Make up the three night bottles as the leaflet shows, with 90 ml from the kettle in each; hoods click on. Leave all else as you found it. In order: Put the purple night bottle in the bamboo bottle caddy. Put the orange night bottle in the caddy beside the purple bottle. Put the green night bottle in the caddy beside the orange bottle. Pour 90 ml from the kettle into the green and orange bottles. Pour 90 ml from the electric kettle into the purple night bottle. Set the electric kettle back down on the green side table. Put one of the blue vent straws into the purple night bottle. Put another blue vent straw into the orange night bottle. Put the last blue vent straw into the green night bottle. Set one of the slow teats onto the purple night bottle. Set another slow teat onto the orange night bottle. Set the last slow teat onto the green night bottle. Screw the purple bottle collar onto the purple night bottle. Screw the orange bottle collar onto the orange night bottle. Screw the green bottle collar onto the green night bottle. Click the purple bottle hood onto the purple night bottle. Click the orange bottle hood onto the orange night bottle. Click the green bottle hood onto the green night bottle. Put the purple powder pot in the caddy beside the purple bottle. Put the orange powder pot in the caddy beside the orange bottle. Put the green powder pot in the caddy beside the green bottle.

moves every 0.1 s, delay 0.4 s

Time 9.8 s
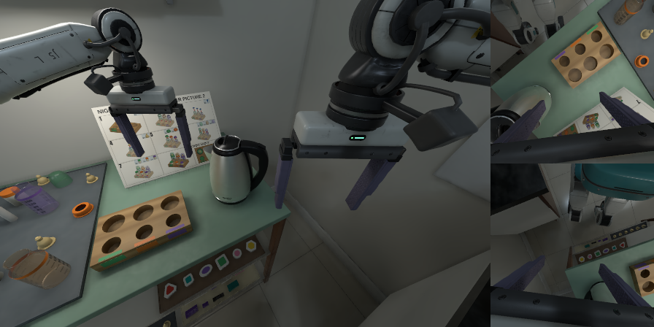C540 R537564299500600500400500502128e609509281 L447567343500600500400500501128e400518287 E501540

hold
R500497500 L500497500
R500491500e500491500 L500491500e500491500
R500483500e500482500 L500483500e500483500
R500477500e500478500 L500477500e500478500
R500474500e499477500 L500474500e501477500
R500476500e499478500 L500476500e501478500
R500480500e500480500 L500480500e500480500
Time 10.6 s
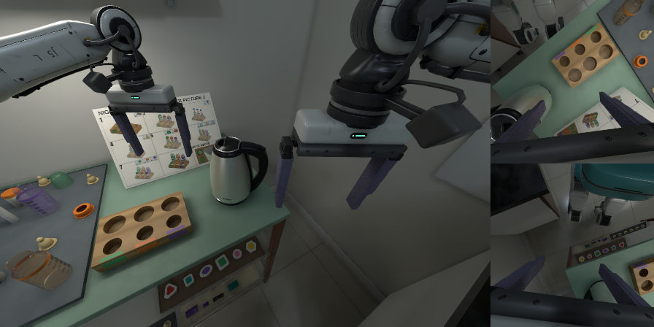C540 R537563299500600500400500502128e609510280 L447567343500600500400500501128e400519287 E501540

R500482500e500481500 L500482500e500480500
R500482500e500481500 L500482500e500481500
R500486500e501483501 L500485500e499483500
R500493500e501490501 Le498490500
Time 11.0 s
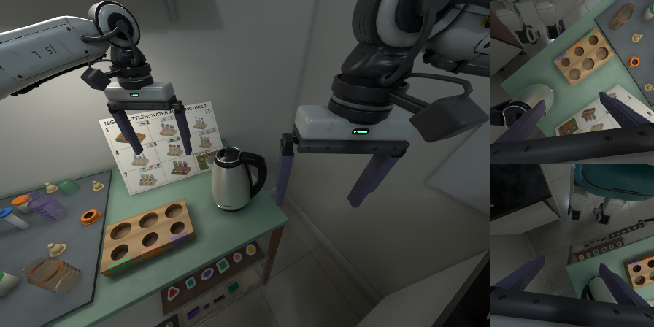C540 R537562299500600500400500502128e609510281 L447565343500600500400500501128e401518287 E501540

hold
L500501500
hold
hold
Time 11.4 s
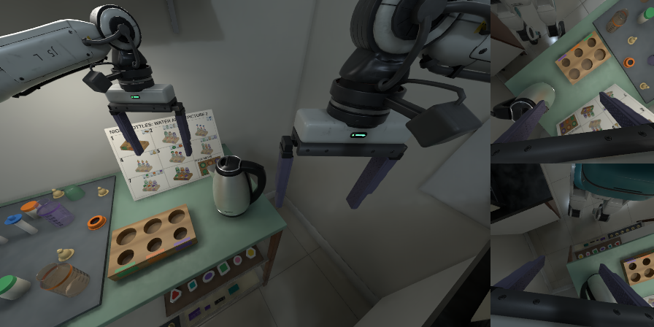C540 R537563299500600500400500501128e609509281 L447566343500600500400500501128e401518287 E501540

hold
R500500500 B500500504
B499500512
B497500521
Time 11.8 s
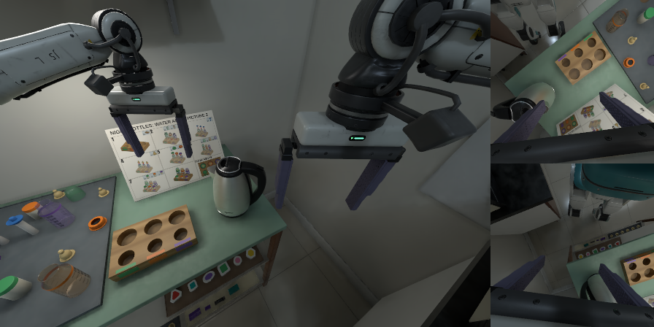C540 R537564299500600500400500502128e609510281 L447567343500600500400500501128e400518287 E501540

B496500530
L499500499 B496500538
R499500500 B495500546
L499500500 B494500553
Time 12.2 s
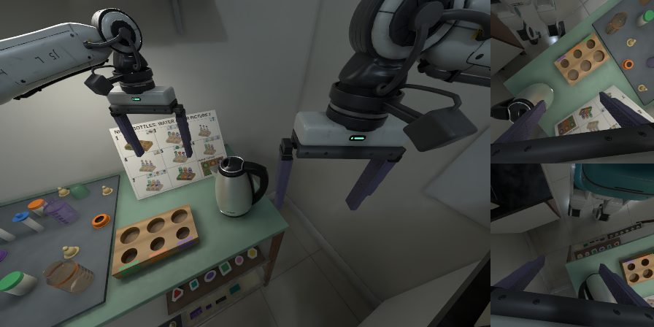C540 R537564299500600500400500502128e609510281 L447567343500600500400500501128e400518287 E501540

B493499559
B492499564
R500500500 B492500569
L499500500 B492500574
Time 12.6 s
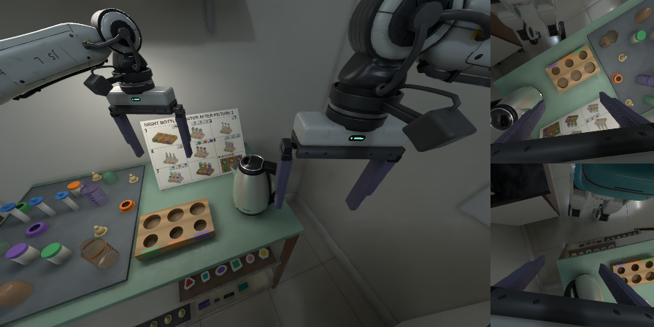C540 R537564299500600500400500502128e610510279 L447568343500600500400500501128e402518289 E501540

B491499577
B491499578
B491499579
B491499579
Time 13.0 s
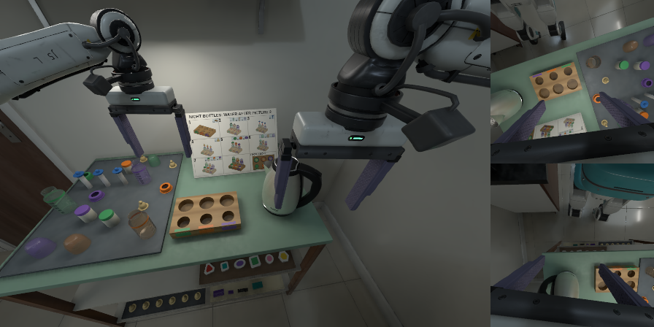C540 R537564299500600500400500502128e611510278 L447567343500600500400500501128e402518290 E501540

B491500578
B492500575
B492499572
B492499568
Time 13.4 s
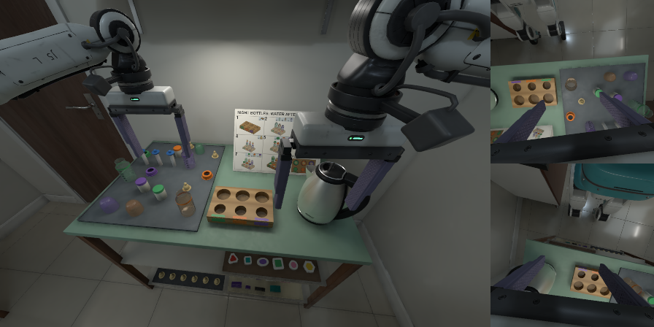C540 R537564299500600500400500502128e609510281 L447567343500600500400500501128e400518287 E501540

B493500563
B493500557
L500500500 B494500550
B495500542
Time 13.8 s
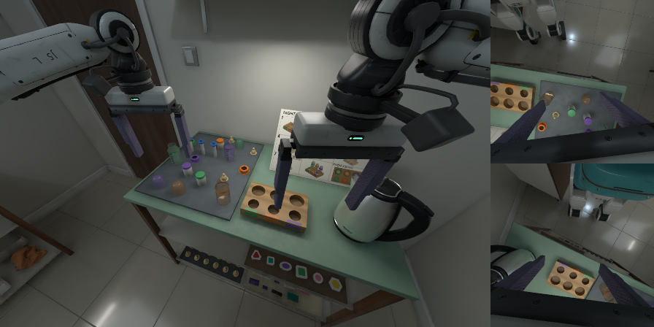C540 R537564299500600500400500502128e611510278 L447568343500600500400500501128e402518290 E501540

L502500500 B496500534
B497499527
B498499518
R501500500 L501500501 B499500509
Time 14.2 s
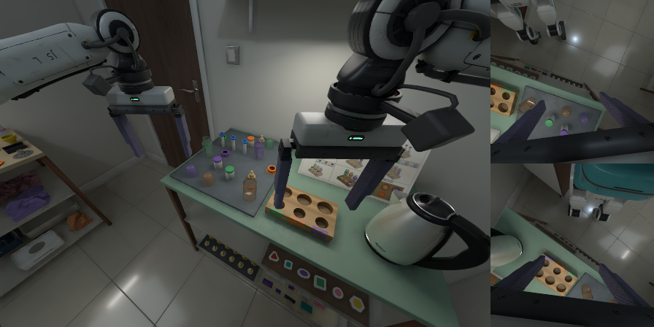C540 R537564299500600500400500502128e609510281 L447568343500600500400500501128e400518286 E501540

B502501505
L500500500 B508500512
R500500501 B515500524
B522501537
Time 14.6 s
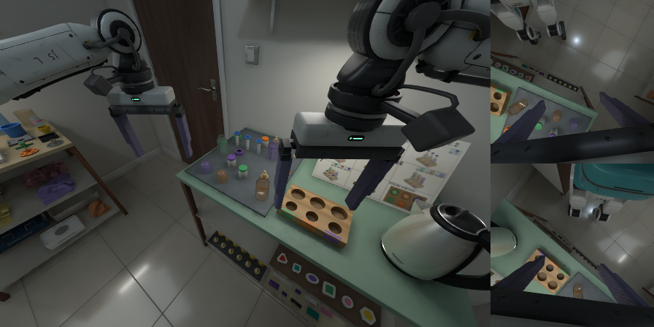C540 R537564299500600500400500502128e609510281 L447567343500600500400500501128e400518287 E501540

L498501501 B529501548
R498500501 B535502557
B539502564
B542503570
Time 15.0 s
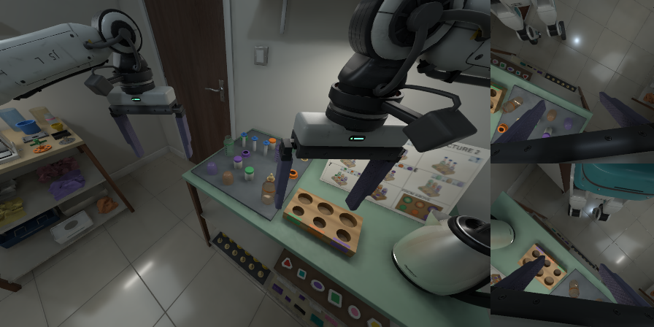C540 R537564299500600500400500502128e610510278 L447567343500600500400500501128e401518287 E501540

L499500500 B544503573
B545503575
B544503574
B542503571
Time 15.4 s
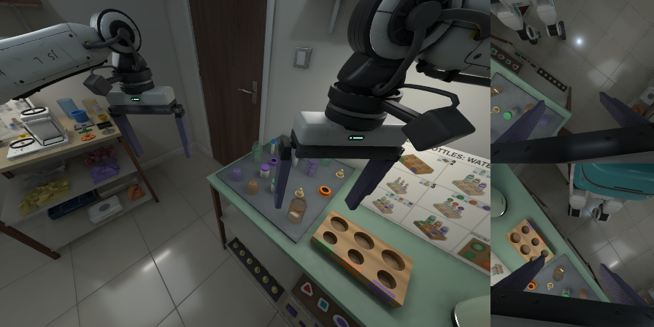C540 R537564299500600500400500502128e610510276 L447567343500600500400500501128e402518287 E501540

B539503566
B535502559
B530501550
L501499499 B524501540
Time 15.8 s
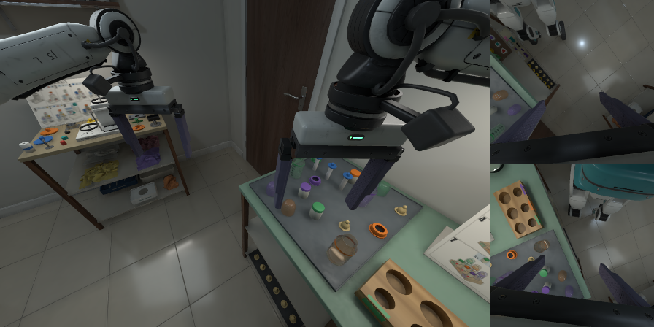C540 R537564299500600500400500502128e610509275 L447567343500600500400500501128e402518287 E501540

B518501529
L501499499 B510500517
R501500499 L502500500
L502499499 B500500495
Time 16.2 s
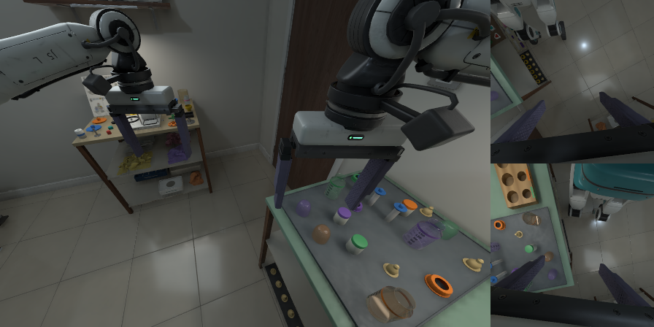C540 R537564299500600500400500502128e610509278 L447568343500600500400500501128e401518286 E501540

B500500488
B500500481
B500500475
R501500499 L501500500 B500500468
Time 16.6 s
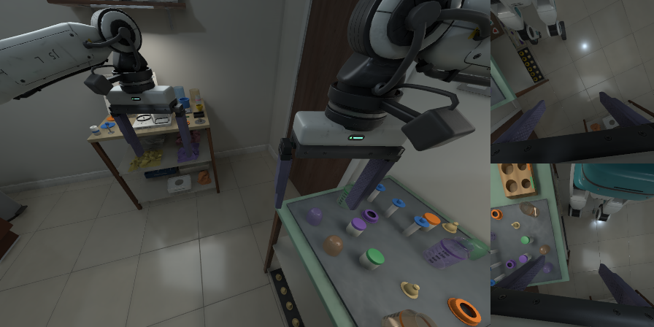C540 R537564299500600500400500502128e609510281 L447567343500600500400500501128e400518287 E501540

B500500462
R501500500 B501500455
L501500500 B501500450
B500500444
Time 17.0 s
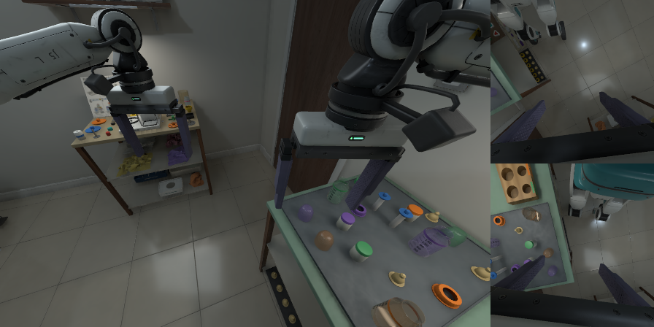C540 R537564299500600500400500502128e608510282 L447567343500600500400500501128e399518286 E501540

B500500439
B500500435
B500500431
B500500427
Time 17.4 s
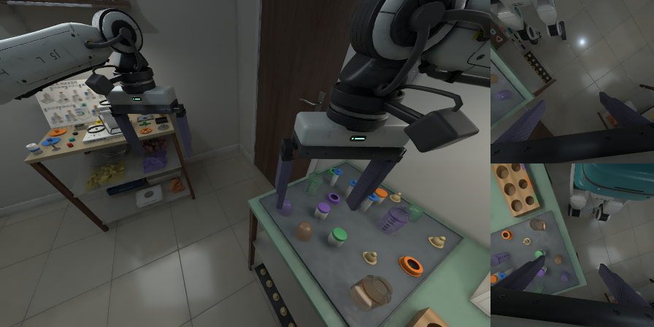C540 R537564299500600500400500502128e608510283 L447567343500600500400500501128e399518285 E501540

L501500500 B500500424
B500500422
B500500421
B500500419
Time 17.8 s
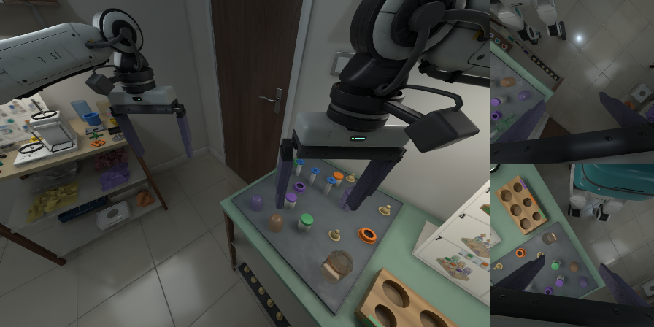C540 R537564299500600500400500502128e607510284 L447567343500600500400500501128e399518284 E501540

B500500418
R501500499 B500500418
B500500419
B500500421
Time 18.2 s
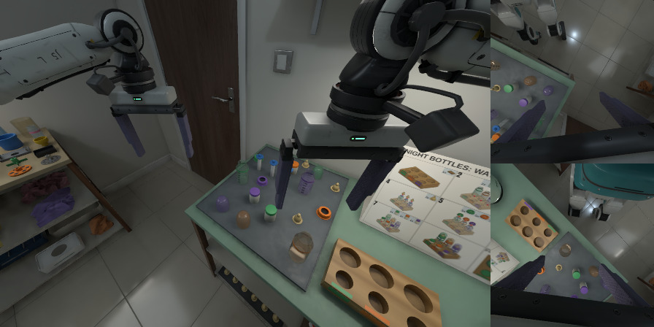C540 R537564299500600500400500502128e607510284 L448568343500600500400500501128e398518284 E501540

B500500422
B500500424
B500500428
B500500432
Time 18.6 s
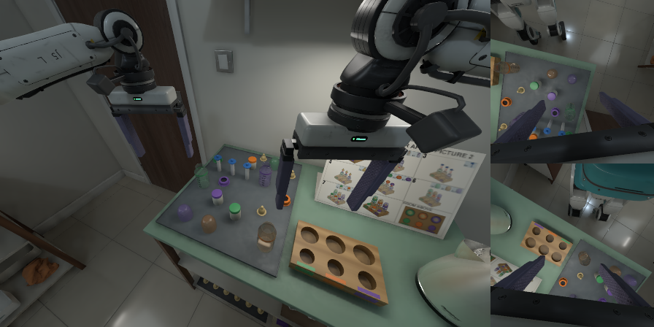C540 R537564298500600500400500502128e607510284 L448567343500600500400500501128e398518284 E501540

B500500435
B500500439
B500500445
R499500501 L499500500 B500500450
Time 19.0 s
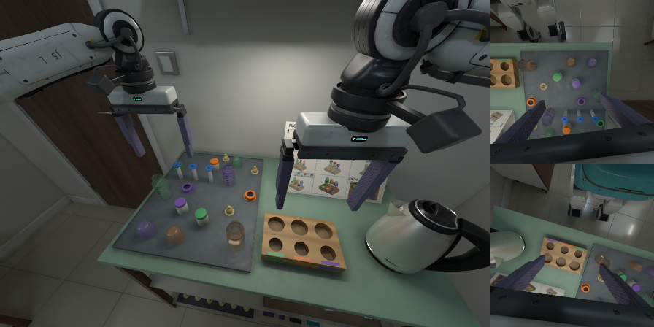C540 R537564298500600500400500502128e607510283 L448567343500600500400500501128e399518284 E501540

B500500456
B500500462
B500500469
B500500475
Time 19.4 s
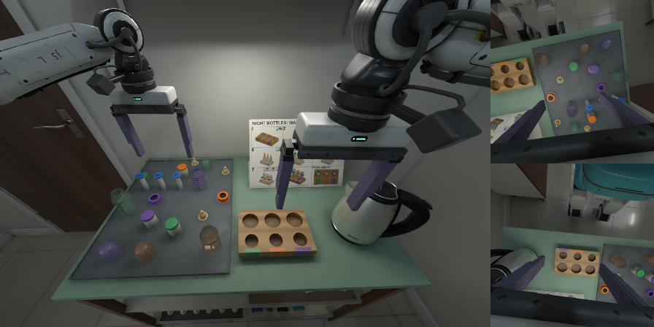C540 R537564298500600500400500502128e609510280 L448567343500600500400500501128e401518287 E501540

L499500500 B500500482
R499500500 L498500499 B500500489
hold
hold
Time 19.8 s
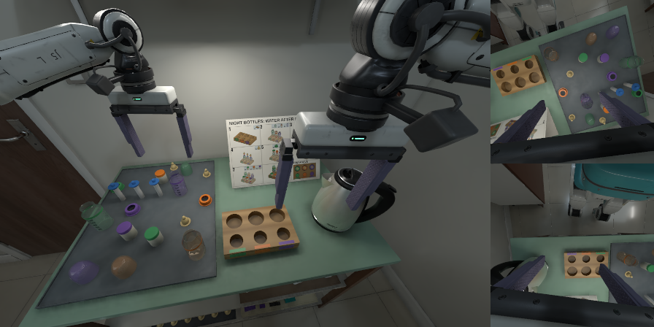C540 R537564299500600500400500502128e608510282 L447567343500600500400500501128e400518286 E501540

hold
hold
hold
E507503
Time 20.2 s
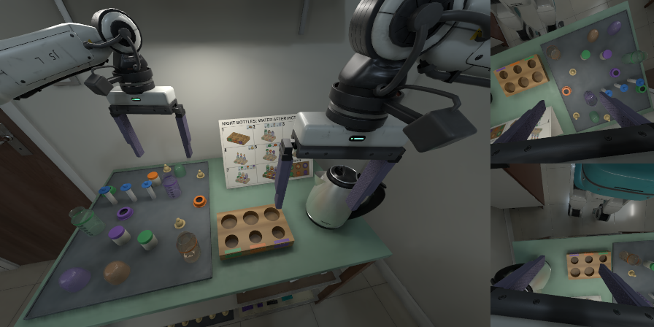C540 R537564299500600500400500502128e609510281 L447567343500600500400500502128e400518287 E501540

E524509
E541516
E544517
hold
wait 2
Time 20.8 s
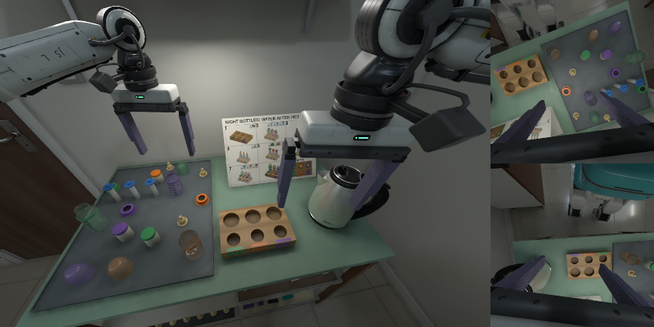C541 R538564298500600500400500503128e610510279 L449567344500600500400500503128e401518289 E502540

hold
hold
hold
hold
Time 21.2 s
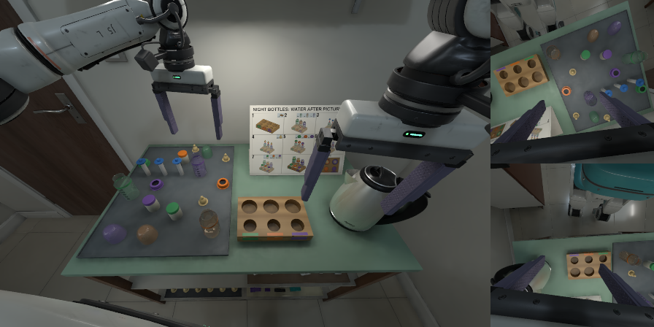C544 R549563293500600500402500520128e617508262 L468566352500600500402500520128e412517306 E512544

L495512507499487500460
L490523515498474500460
L489524516498463500460
L490520513498455500500
L492518512498453499465
L492519512498452498500
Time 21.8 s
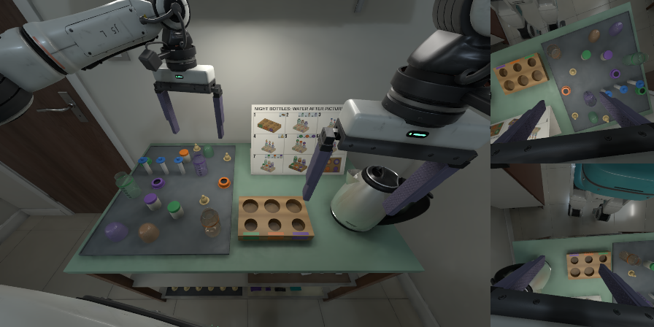C544 R549563292500600500402500520128e617508262 L468568354500600499401500512128e413518306 E512544

L492519513498452498500
L493519513498452498500e496506499
L494518513499452497500e493504497
L493518513500452497500
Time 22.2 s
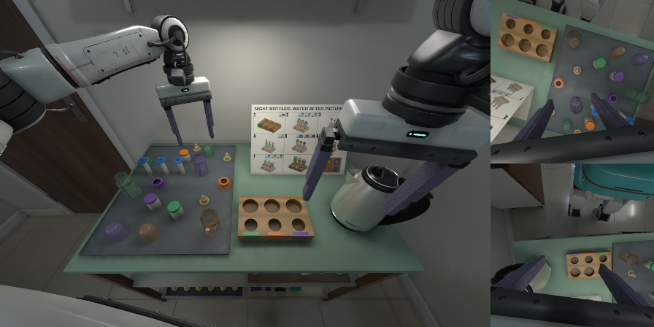C544 R549563292500600500402500520128e617508261 L464578360502600496413500450088e413522307 E512544

L493519512500452497500
L493520513501451497500
L493519513501451497500
L492520513502453497500
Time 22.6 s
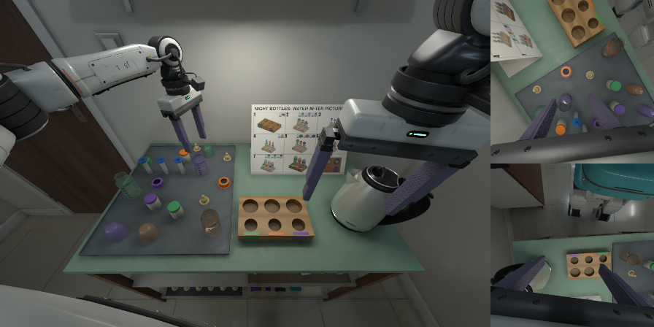C544 R549562292500600500402500520128e617508261 L461585365508600496462500408074e411525307 E512544

L492521513502458498500
L492521512502465498500
L495513508501479499500
L498504503
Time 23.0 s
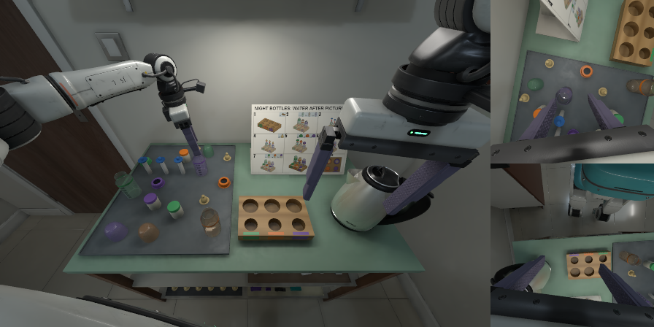C544 R549562292500600500402500520128e617508261 L457594371512599506544500410074e407529305 E512544

hold
hold
L501509501
L501519502
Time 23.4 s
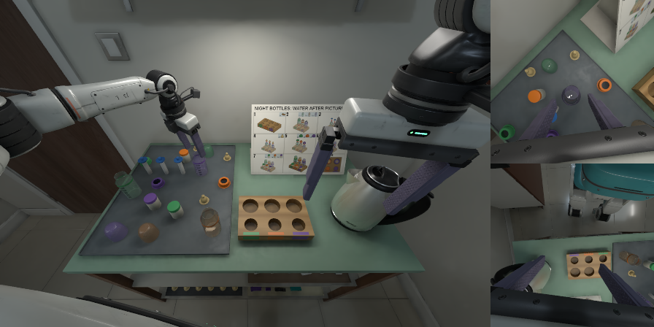C544 R549562292500600500402500520128e617508261 L454603376510599514581500442074e405532305 E512544

L501524502
L501523503
L501523503
L501523503
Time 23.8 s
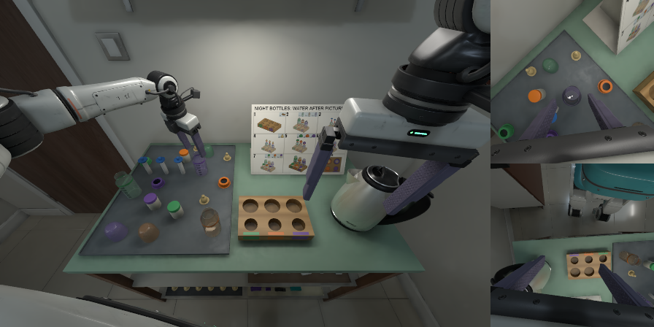C544 R549562292500600500402500520128e617508261 L454603376510599514583500444074e406532305 E512544

L501519502
L500514501
L500507501
hold
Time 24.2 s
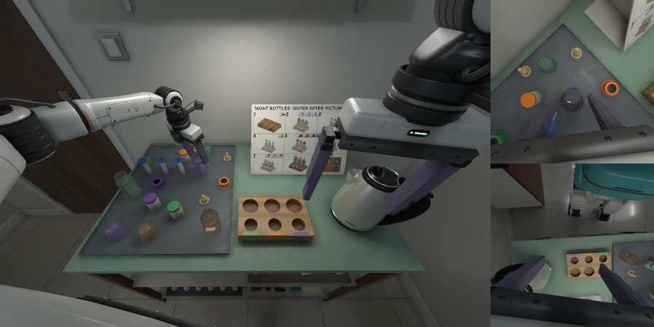C544 R549562292500600500402500520128e617508261 L455615377509599514582500443074e408537306 E512544

hold
hold
L500500500500500500477
hold
